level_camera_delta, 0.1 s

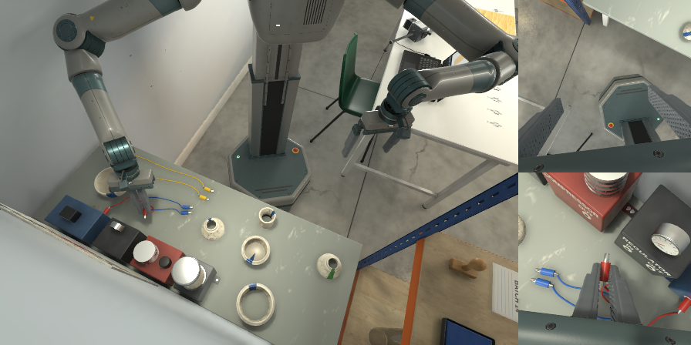R -377 913 355, 4 94 -34, -99 0 -12, 13. L 366 698 481, 0 100 0, -99 0 -15, 128. Base. Camera 1034, 3 87 49, 100 -4 0

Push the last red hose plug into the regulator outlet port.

R455503504500540501487 L500500500 B500500500
